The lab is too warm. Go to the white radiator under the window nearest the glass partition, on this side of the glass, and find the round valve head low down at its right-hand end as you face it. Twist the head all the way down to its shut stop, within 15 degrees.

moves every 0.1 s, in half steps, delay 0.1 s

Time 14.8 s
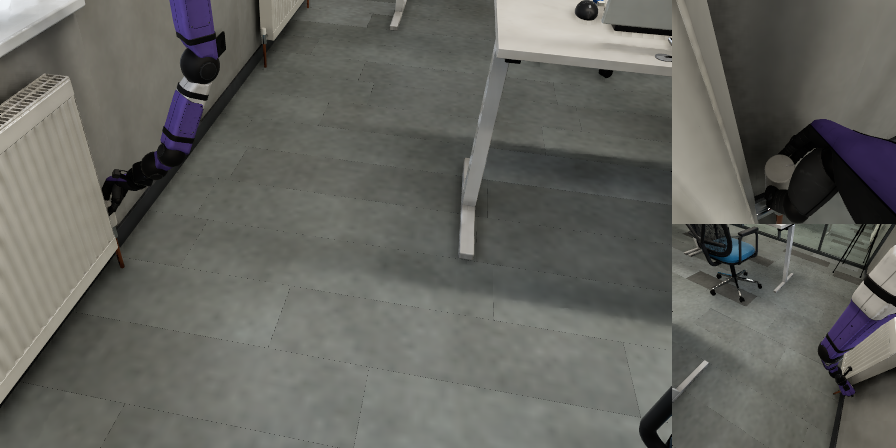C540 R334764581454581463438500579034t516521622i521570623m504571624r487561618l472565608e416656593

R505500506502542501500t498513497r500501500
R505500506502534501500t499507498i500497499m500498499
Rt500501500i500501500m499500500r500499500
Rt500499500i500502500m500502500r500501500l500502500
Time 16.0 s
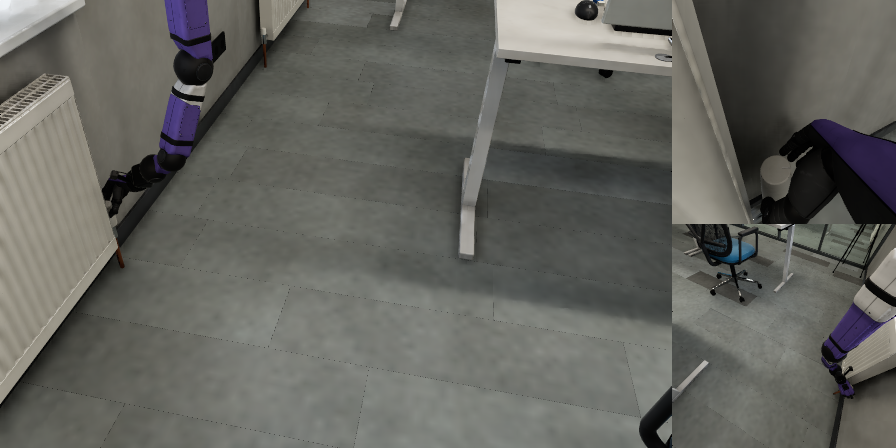C540 R335765582452581467444500583058t515509622i521582623m504583623r487580620l473582606e412656590

R499500496498470499500m500499500l500501500
R501500498498474499500l500499500
R501500498500476500500l500499500
R501500498500478500500l500501500
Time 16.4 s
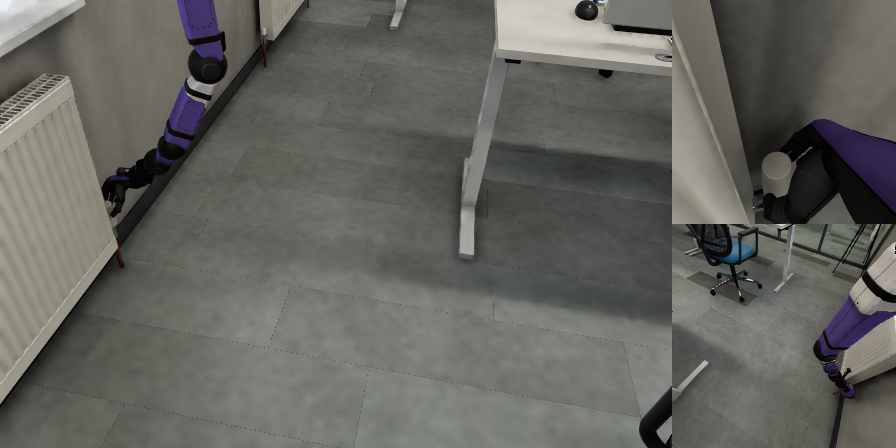C540 R335765581460581458428501570054t515513622i521582623m504582623r487582620l472583606e421656593

R499498498498478501500l500499500
R499500498498478499500
R497498497500478500500l500501500
R497498497500474500500l500502500
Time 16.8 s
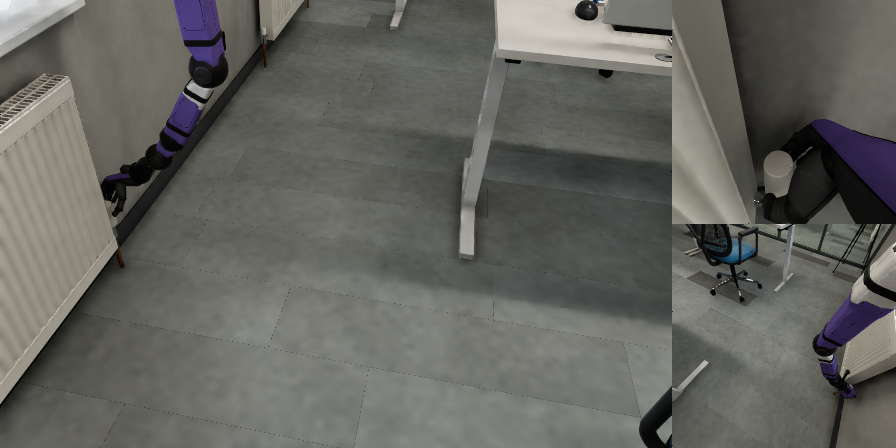C540 R335765581466581452419501558054t515513622i521582623m504582623r487582620l472582606e422656587

R499498498498470501500
R496498499498466501500
R496500501500462500500
R498500501500460500500
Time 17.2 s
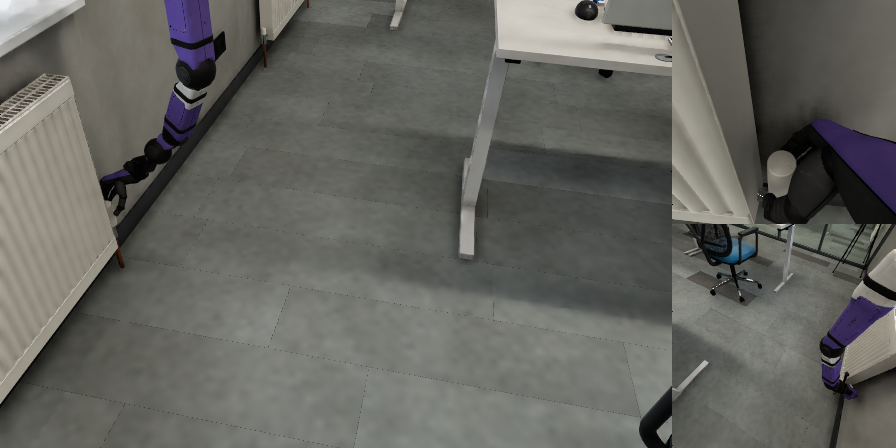C540 R335764581476581446408500540054t515513622i521582623m504582623r487582620l472584606e414656586

R500500500498460499500r500499500l500499500
R498498501498466499500t500509500i500491500m500491500r500491500l500491502
R496498501498478499500t500511500i500489500m500488500r500488500l500490502
R496500499500488500500t500510500i500489500m500489500r500489500
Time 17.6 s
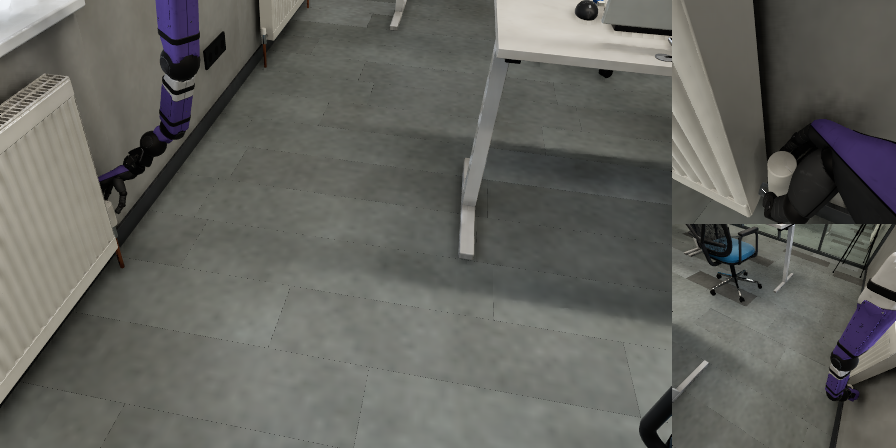C540 R335764582490581442401499516046t515517622i521578623m504578623r487578620l472579607e402656597

Rt500506500i500501500m500502500l500495500
Rt500493500i500497500m500499500r500496500l500495500
R506502495499500498500t501508497i499489498m500494498r500497500l500495500
Rt503523491i499479496m501488497
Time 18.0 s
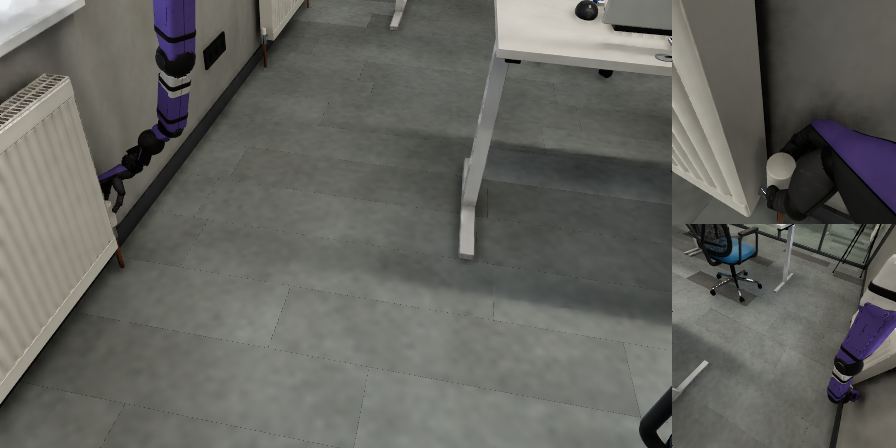C540 R335764582492581442401499513040t515520622i521576623m504576623r487569620l472571608e399655600

Rt504534486i499474494m501486496
Ri499477494
R507502498500506500500t504533486i499473493m501484495r500496500l500496500
R507502498500514500500t503531488i499474494m501484496
